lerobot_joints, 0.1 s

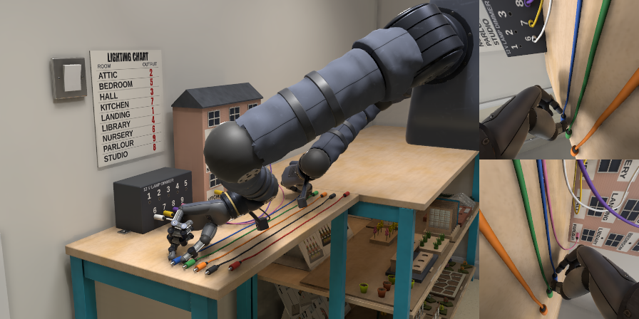R joints 66 25 -113 96 15 -105 66, 516 -230 792, 4 -82 -57, 100 5 0, 6, tips 15 32 124, 16 62 125, 7 43 74, -10 41 66, -22 39 60. L joints 53 43 -96 102 2 -103 57, 489 337 792, -5 82 -57, -100 -6 0, 6, tips 15 -32 124, 16 -62 125, 6 -43 74, -10 -40 66, -21 -39 60. Torso joints 700. Base. Camera -183 1057 1199, 57 -79 -21, -81 -58 -1
{"right_j1.pos": 66.4, "right_j2.pos": 25.1, "right_j3.pos": -112.5, "right_j4.pos": 95.5, "right_j5.pos": 14.7, "right_j6.pos": -104.5, "right_j7.pos": 65.6, "right_grip.pos": 6, "right_thumb_x.pos": 15.4, "right_thumb_y.pos": 31.7, "right_thumb_z.pos": 124.3, "right_index_x.pos": 15.6, "right_index_y.pos": 62.1, "right_index_z.pos": 125.2, "right_middle_x.pos": 6.6, "right_middle_y.pos": 43.1, "right_middle_z.pos": 73.8, "right_ring_x.pos": -10.4, "right_ring_y.pos": 40.5, "right_ring_z.pos": 66.4, "right_little_x.pos": -21.6, "right_little_y.pos": 38.8, "right_little_z.pos": 60.0, "left_j1.pos": 53.3, "left_j2.pos": 42.8, "left_j3.pos": -96.2, "left_j4.pos": 102.3, "left_j5.pos": 1.8, "left_j6.pos": -103.1, "left_j7.pos": 57.1, "left_grip.pos": 6, "left_thumb_x.pos": 14.9, "left_thumb_y.pos": -31.8, "left_thumb_z.pos": 123.9, "left_index_x.pos": 15.6, "left_index_y.pos": -62.4, "left_index_z.pos": 125.5, "left_middle_x.pos": 6.3, "left_middle_y.pos": -43.5, "left_middle_z.pos": 74.0, "left_ring_x.pos": -10.2, "left_ring_y.pos": -40.3, "left_ring_z.pos": 65.9, "left_little_x.pos": -21.1, "left_little_y.pos": -39.0, "left_little_z.pos": 59.9, "t1.pos": 700.2, "forward.pos": 0.0, "left.pos": 0.0, "turn_left.pos": 0.0}

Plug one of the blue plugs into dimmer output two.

{"right_j1.pos": 66.4, "right_j2.pos": 25.1, "right_j3.pos": -112.5, "right_j4.pos": 95.5, "right_j5.pos": 14.7, "right_j6.pos": -104.5, "right_j7.pos": 65.6, "right_grip.pos": 6, "right_thumb_x.pos": 15.5, "right_thumb_y.pos": 31.6, "right_thumb_z.pos": 124.3, "right_index_x.pos": 15.7, "right_index_y.pos": 61.6, "right_index_z.pos": 125.4, "right_middle_x.pos": 6.6, "right_middle_y.pos": 43.2, "right_middle_z.pos": 73.6, "right_ring_x.pos": -10.4, "right_ring_y.pos": 40.6, "right_ring_z.pos": 66.4, "right_little_x.pos": -21.4, "right_little_y.pos": 38.7, "right_little_z.pos": 60.0, "left_j1.pos": 53.3, "left_j2.pos": 42.8, "left_j3.pos": -96.2, "left_j4.pos": 102.2, "left_j5.pos": 1.8, "left_j6.pos": -103.0, "left_j7.pos": 57.1, "left_grip.pos": 6, "left_thumb_x.pos": 15.1, "left_thumb_y.pos": -32.0, "left_thumb_z.pos": 123.8, "left_index_x.pos": 15.1, "left_index_y.pos": -61.6, "left_index_z.pos": 125.5, "left_middle_x.pos": 6.2, "left_middle_y.pos": -43.4, "left_middle_z.pos": 73.7, "left_ring_x.pos": -10.2, "left_ring_y.pos": -40.3, "left_ring_z.pos": 65.9, "left_little_x.pos": -21.7, "left_little_y.pos": -38.9, "left_little_z.pos": 59.3, "t1.pos": 700.2, "forward.pos": 0.0, "left.pos": 0.0, "turn_left.pos": 0.0}
